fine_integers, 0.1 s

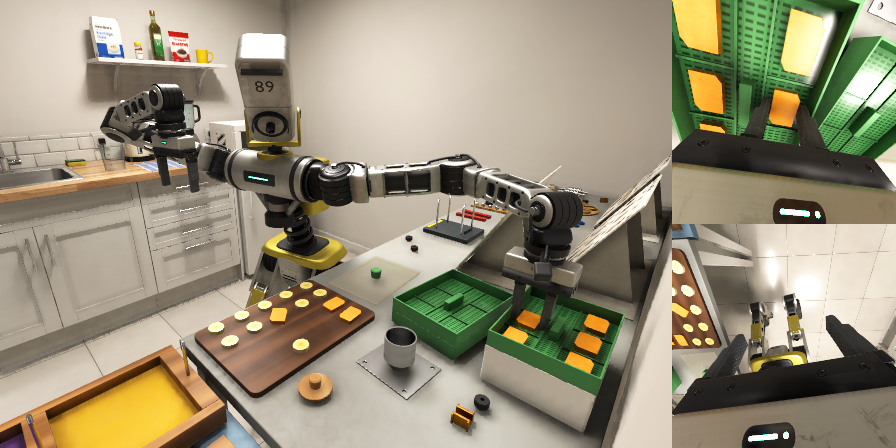R 281 -111 262, 0 0 -100, 0 -100 0, 110. L 141 707 94, 0 -1 -100, -19 -98 1, 37. Base. Camera 809 716 486, -78 -51 -35, -55 83 0
28101,-11095,26168,-31410,6,1,11000,14098,70720,9450,31200,-2966,-16,3703,0,0,0

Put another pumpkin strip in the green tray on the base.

28101,-11089,26172,-31411,5,0,11000,14156,70718,10085,31206,-2962,-7,3710,0,-3,3
